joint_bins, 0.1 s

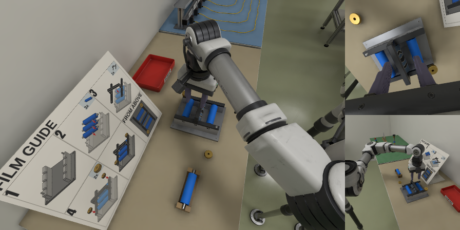R joints -69 95 79 118 80 97 49, 655 69 128, 0 0 -100, 99 -17 0, 42. Torso joints 601. Base. Camera 590 429 576, 22 -52 -82, -94 -33 -4

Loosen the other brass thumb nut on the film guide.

133 127 128 125 130 130 161 98 128 128 128 128
